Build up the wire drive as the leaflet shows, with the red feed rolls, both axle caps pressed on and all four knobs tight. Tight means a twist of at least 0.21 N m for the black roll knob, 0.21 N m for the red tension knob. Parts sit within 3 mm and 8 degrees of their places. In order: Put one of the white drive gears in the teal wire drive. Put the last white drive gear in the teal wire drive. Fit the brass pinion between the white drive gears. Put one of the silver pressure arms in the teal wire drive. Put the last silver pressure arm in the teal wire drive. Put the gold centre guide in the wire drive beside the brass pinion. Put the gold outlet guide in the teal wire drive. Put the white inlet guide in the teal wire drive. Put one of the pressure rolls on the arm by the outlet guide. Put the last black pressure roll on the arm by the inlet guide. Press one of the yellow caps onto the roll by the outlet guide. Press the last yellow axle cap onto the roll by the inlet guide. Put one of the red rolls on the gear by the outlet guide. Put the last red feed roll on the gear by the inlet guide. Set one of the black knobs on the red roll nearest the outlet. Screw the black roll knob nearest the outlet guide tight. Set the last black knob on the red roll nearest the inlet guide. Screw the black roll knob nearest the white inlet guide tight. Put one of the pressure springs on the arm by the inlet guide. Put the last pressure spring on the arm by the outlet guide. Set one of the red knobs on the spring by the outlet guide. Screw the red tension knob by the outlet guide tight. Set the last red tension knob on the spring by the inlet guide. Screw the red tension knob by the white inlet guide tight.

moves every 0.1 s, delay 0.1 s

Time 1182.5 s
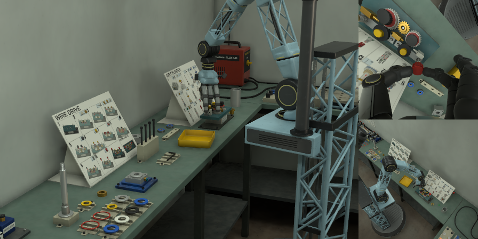C516 R533670900496600503526503403021t500476658i530595676m500520660r470595676e589518838

hold
R501501502488504496500t500512494i500500501m500480489
R501501503476510492500t500510495m500483491
R502502502480519495500t500510495m500484491
R502502500491528499500t500508497i500499500m500484491
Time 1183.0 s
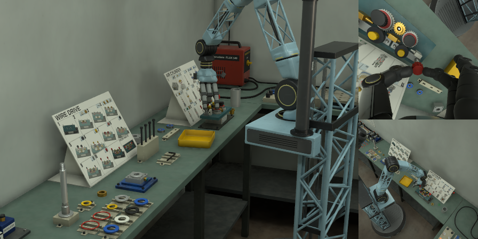C516 R533670901502599486518486403021t500476657i530596676m500520661r470595676e585521845

R502502498498539500500
R501503499499549500500e503495490
R501502499499552500500t500507498m500484492
R500502499499551500500
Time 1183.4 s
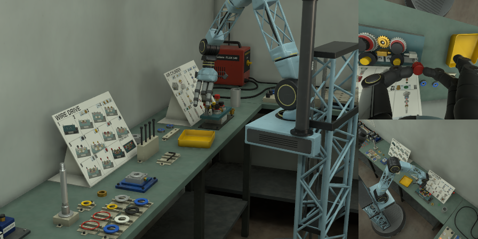C516 R533669901490598482455479413021t500476656i530594676m500520661r470595676e586520844

R500502499499549500500m500485491
R499502499500546501500
R499502500500544501500
R499502500499541500500
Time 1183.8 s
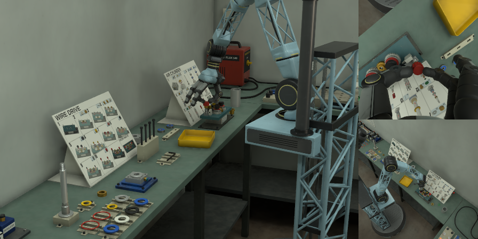C516 R533670901480598491412479458021t500476656i530594676m500520661r470595676e588518839

R498502500499538500500e495498484
R498502501500537501500
R498502501500536501500
R498502501500534500500
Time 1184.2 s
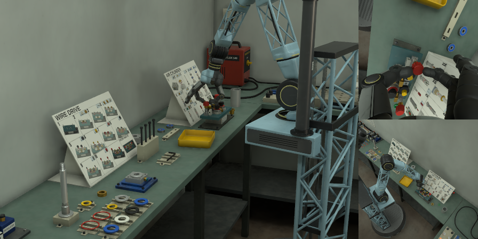C516 R533670901479598505405478521021t500475656i530594676m500520660r470595676e587516830

R498502502500533500500
R498502502501532501500
R499502502501532501500e482503482
R499502502500532500500
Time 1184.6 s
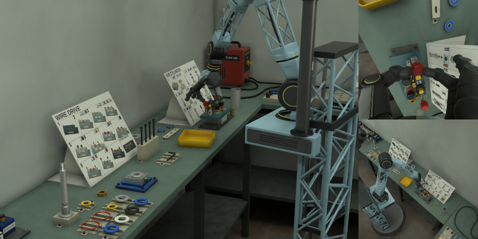C516 R533670901484598514426479564021t500475656i530594676m500520660r470595676e582517822

R499502503500532500500t500507499
R499502503501532501500
R499502503501532500500
R500502503501533500500
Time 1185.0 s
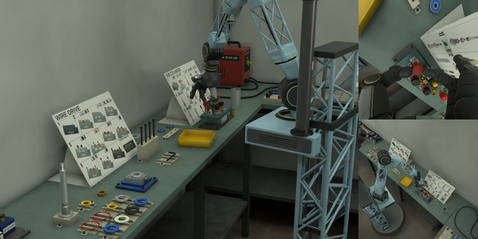C516 R533670901491598519459479589021t500475657i530594676m500519660r470595676e574519816

R500503503501537500500
R500503503501542500500e454526469
R500503503501545500500
R501503503501546500500
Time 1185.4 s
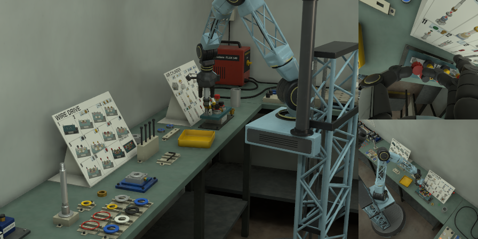C516 R534670901503598520512480597021t500474657i530594676m500519660r470595676e559526804

R501503503501547499500
R501502503501549499500
R501503503501550499500e454544489
R501503503501550499500
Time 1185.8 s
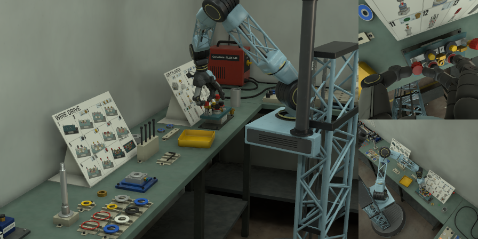C516 R534670901517598512579479558021t500474657i530594676m500519660r470595676e535546794

R501503502500550499500
R502503502500550499500
R502503502500551499500t500507498m500487492e473535511
R502503502500546499500t500503500m500494497
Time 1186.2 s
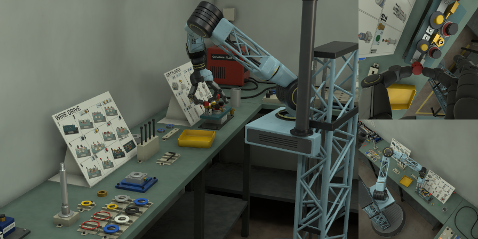C516 R534670901521598499598479497021t500474657i530594676m500519660r470595676e525557795

R502502502500538499500t500499500m500499500
R502500502500515500500m500501500
R501497501500487500500t500499500e503495497
R500494500500465500500t500499500m500502500
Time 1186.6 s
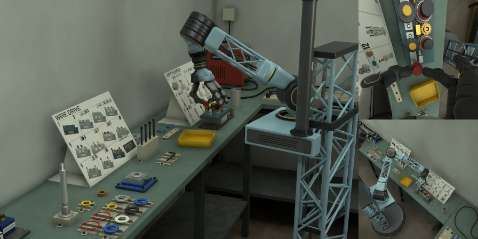C516 R534670901518598489584479450023t500473657i530594676m500519660r470595676e520565799

R498493500500454499500t500498500m500502500
R499494500500449499500t500495500i500510495m500507500r500510495
R500498499500448500500t500496500i500517491r500519489e529467488
R501499499500449500500t500498500i500517491r500520488
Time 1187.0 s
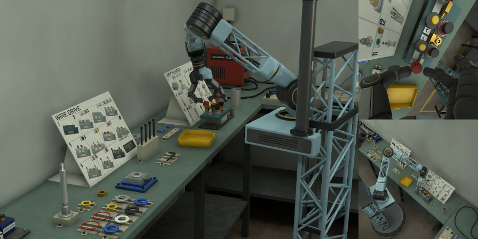C516 R534667901521598504596478520030t500471657i530599674m500524660r470600674e531551793

R500499499501450500500i500516489r500518488
R500499499501451500500t500501501i500514489m500501500r500512492
R501500499501452500500i500511491r500508493
R501500500500453500500i500507494r500504496
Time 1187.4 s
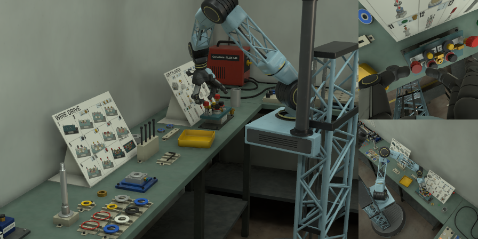C516 R534667901513598517555478580034t500470658i530619661m500527660r470622660e548534796

R501499500500454501500i500504497r500503497
R501499500500456501500
R501499500500460501500r500505496e541478526
R500500500500465500500r500505496
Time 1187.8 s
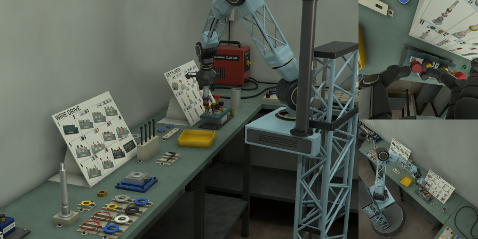C516 R534667901499598521491479597034t500470658i530625657m500527660r470621660e568522808

R501500499500468500500
R501499500500469501500r500501499
R501499501500469501500r500501499
R501500501500470500500
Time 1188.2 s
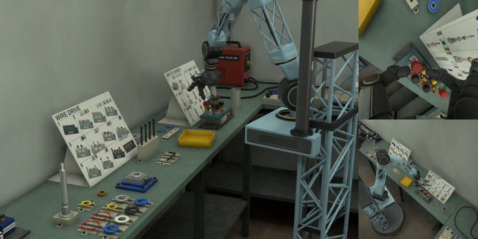C516 R533667901490598519450478584034t500470658i530625657m500527660r470624658e578518815

R501500500499470500500r500502498
R501500500499469500500
R500500501500468501500
R500500500500468501500
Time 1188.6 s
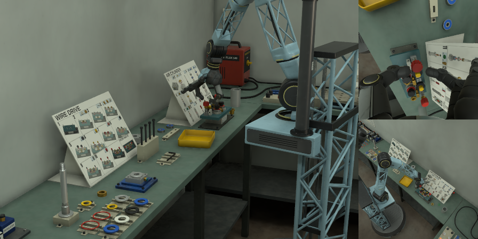C516 R533667901482598511414479546034t500470658i530625657m500527660r470623659e587516826

R501500500499467500500
R500500501499465500500
R500500501499465500500e498503514
R500500501500464500500
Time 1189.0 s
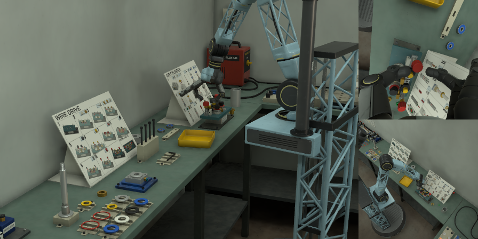C516 R533667901479598500402479497034t500470658i530625657m500527660r470623659e589517832

R500500501500460500500
R500500501499457500500
R500500501499455500500
R499500500500453500500
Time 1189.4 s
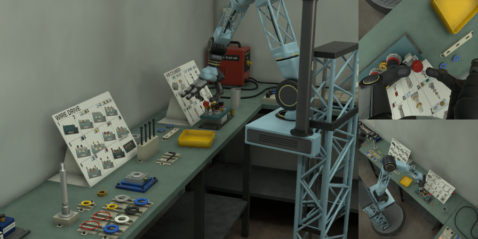C516 R533667901483598487423478440034t500470658i530625657m500527660r470623659e587519840

R499500500500450500500e490508514
R500501501500448499500
R499503500500447499500
R500506499500447500500r500502498
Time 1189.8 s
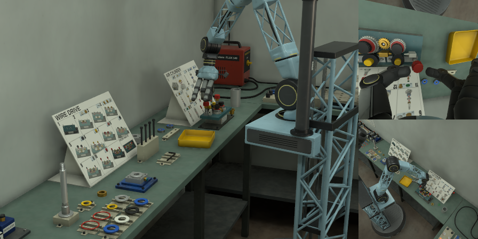C516 R533667901495598479478479405034t500470658i530625657m500527660r470623659e584521844

R500507499500456500500t500504500m500496500
R500506498500469499500t500505500m500495500
R500505498500478499500m500495500e499502507
R500504499500484500500t500504500m500495500e505501509
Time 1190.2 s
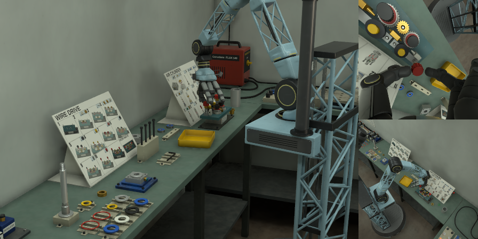C516 R534670901509598480541478411029t500473658i530625657m500525660r470622660e582524848

Rt500499500m500495500e505501506
R501501499500499500500t500499499m500498499
Rt500503498i500496504m500494497r500500499
Rt500507496i500493506m500490494r500496503
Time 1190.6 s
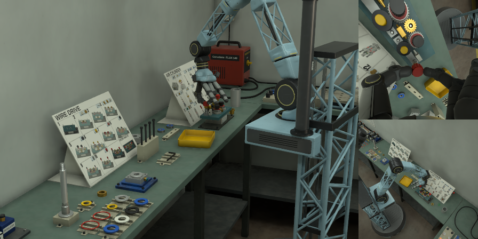C516 R534671900511598482554479419025t500473658i530625657m500521660r470622660e583524851

Rt500508496i500493506m500488494r500493506
Rt500509496i500492506m500487495r500494505
R500500500500506500500i500492506m500488495r500495503
R500501500500519500500i500492506r500495503
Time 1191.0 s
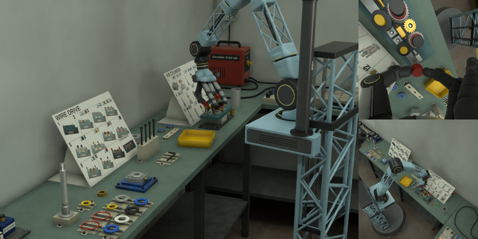C516 R534671900511598482553479418024t500473658i530617663m500520659r470614666e583524851

R500501500500534500500t500509496i500492505r500497502
R499501500500546500500i500492505
R499501500500552500500i500492505
R499501500500554500500i500492505r500503498
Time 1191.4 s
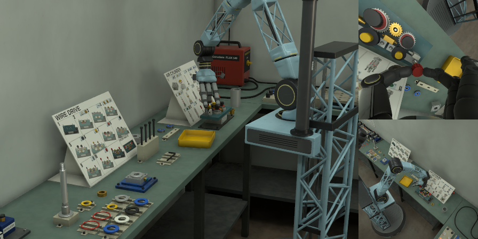C516 R534671900500598479501479402023t500474658i530606671m500520659r470605672e585522849

R499501500500554501500
R499501501500552501500e503493485
R498501501499549500500
R498501501499547500500
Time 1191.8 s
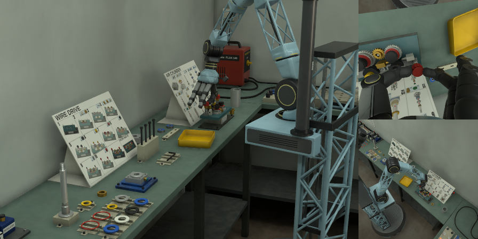C516 R533671900486598484437479425023t500474658i530600675m500520659r470605672e587520844

R499501502500545500500
R499501502501542500500
R499501502500539500500
R499501502500537501500
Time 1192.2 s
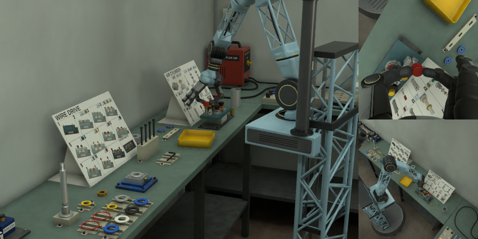C516 R533671901479598498403479489023t500474658i530600675m500520658r470605672e588517835

R499501502500536501500
R499501502500534500500
R499501502500533500500e488501482
R499501502501532500500
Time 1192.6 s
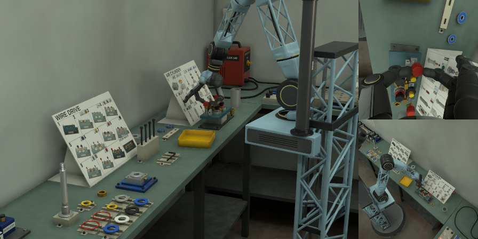C516 R533671901480598507409479535023t500474658i530600675m500519658r470605672e587516831

R500501502501532500500m500490497
R500501502500531500500
R500501502500531500500
R500502502500531500500
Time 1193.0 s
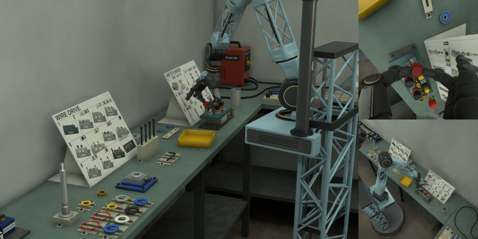C516 R533671901486598516435478573023t500473658i530600675m500519658r470605672e581517823

R500502502501531500500
R500501503501531499500e468512475
R500502502500534499500
R500502502500538500500
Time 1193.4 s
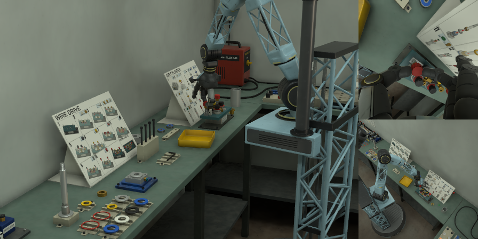C516 R533671902495598521476479595023t500473658i530600675m500519658r470605672e570521813

R501502502500541500500t500510495
R501502502501544499500e452531471
R501502502501546499500
R501502502500547500500e452539479
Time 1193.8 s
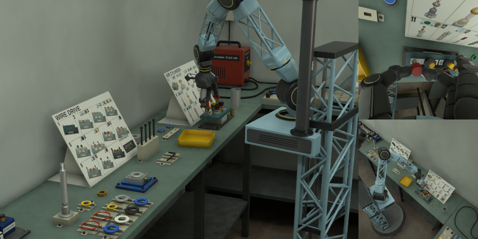C516 R534671902510598519543479588022t500473658i530600675m500519658r470605672e548534799

R501502502500549500500
R501502501500550499500
R501502501500551499500
R501502501500552499500
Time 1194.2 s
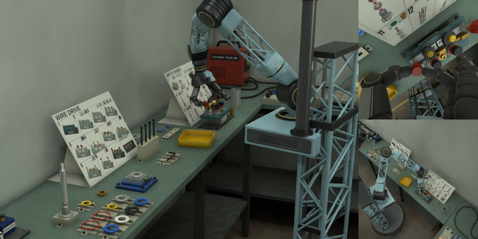C516 R534671901519598509588479543022t500473658i530600675m500519659r470605672e534547795

R501502500500552500500
R501502500500549500500t500507496m500494498r500502499e477529513
R501502500499542500500t500501499m500498499r500501500
R501501500499527500500t500499500m500499500
